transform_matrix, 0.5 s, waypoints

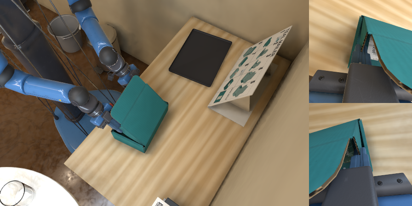R 468 -175 934, 65 -1 -76, -8 -100 -5, 2. L 472 35 932, 66 -1 -75, 5 -100 5, 2. Base. Camera 814 -454 1912, -24 41 -88, 90 44 -4
right matrix: 0.753 -0.077 0.654 0.468 -0.092 -0.996 -0.010 -0.175 0.652 -0.052 -0.757 0.934; gripper: 0.002
left matrix: 0.753 0.049 0.656 0.472 0.072 -0.997 -0.009 0.035 0.654 0.054 -0.755 0.932; gripper: 0.002
base: 0.000 0.000 0.000

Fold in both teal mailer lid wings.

right matrix: 0.696 -0.075 0.714 0.464 -0.098 -0.995 -0.009 -0.175 0.711 -0.064 -0.700 0.923; gripper: 0.003
left matrix: 0.695 0.046 0.717 0.468 0.079 -0.997 -0.012 0.035 0.714 0.065 -0.697 0.922; gripper: 0.003
